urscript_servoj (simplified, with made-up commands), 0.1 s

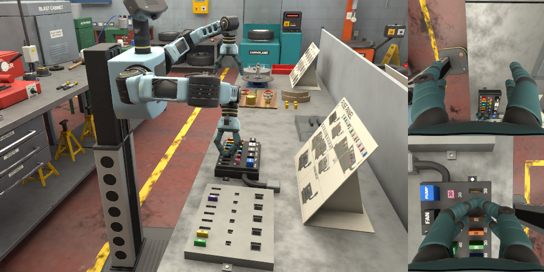R joints 98 32 -110 113 -91 98 86, 385 -166 930, -5 -42 -91, -99 11 0, 0, tips 19 -3 130, 19 6 132, -19 20 130, -19 -19 130. L joints 124 74 -97 116 -70 108 39, 380 310 1129, 0 0 -100, 99 -11 0, 112, tips 19 66 131, 19 -66 131, -19 -66 131, -19 66 131. Torso joints 705. Base. Camera 396 -1248 1473, -8 91 -40, 100 8 -1
right: servoj([1.7054, 0.5503, -1.9118, 1.9700, -1.5939, 1.7145, 1.5087])
right: rq_move(255)
right: set_thumb([0.019, -0.003, 0.130])
right: set_index([0.019, 0.006, 0.132])
right: set_middle([-0.019, 0.020, 0.130])
right: set_ring([-0.019, -0.019, 0.130])
left: servoj([2.1564, 1.2910, -1.7010, 2.0313, -1.2253, 1.8863, 0.6752])
left: rq_move(0)
left: set_thumb([0.019, 0.066, 0.131])
left: set_index([0.019, -0.066, 0.131])
left: set_middle([-0.019, -0.066, 0.131])
left: set_ring([-0.019, 0.066, 0.131])
set_torso([0.705])
set_base([0.000, 0.000, 0.0000])

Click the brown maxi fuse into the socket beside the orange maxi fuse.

right: servoj([1.6915, 0.5451, -1.9231, 1.9590, -1.6082, 1.7036, 1.5059])
right: set_thumb([0.019, 0.023, 0.111])
right: set_index([0.019, -0.035, 0.096])
right: set_middle([-0.019, -0.022, 0.104])
right: set_ring([-0.019, 0.022, 0.104])
left: servoj([2.1555, 1.2868, -1.7016, 2.0261, -1.2255, 1.8862, 0.6740])
set_base([0.000, 0.000, 0.0002])
